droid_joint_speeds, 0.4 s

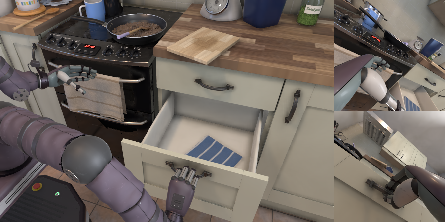R joints 106 54 12 75 87 105 -148, 231 -684 676, 94 -1 -33, 33 0 95, 0, tips 15 36 139, 21 42 141, 5 41 139, -13 47 136, -27 44 120. L joints -84 46 -23 135 30 -54 74, 414 -236 823, 25 -91 -33, -96 -26 -1, 114, tips 15 24 137, 21 -109 141, 4 -109 140, -13 -110 136, -28 -111 118. Torso joints 329. Camera -300 -817 1391, 72 26 -64, 34 -94 0

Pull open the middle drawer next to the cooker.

[0.10, 0.01, -0.04, -0.04, -0.05, 0.10, 0.03, 1.00, 0.000, 0.000, 0.000, 0.000, 0.000, 0.000, 0.000, 0.000, 0.000, 0.000, 0.000, 0.000, -0.003, 0.000, -0.001, 0.00, 0.00, 0.00, 0.00, 0.00, 0.00, 0.00, 0.00, 0.000, 0.000, 0.000, 0.000, 0.000, 0.000, 0.000, 0.000, 0.000, 0.000, 0.000, 0.000, 0.000, 0.000, 0.000, 0.000]
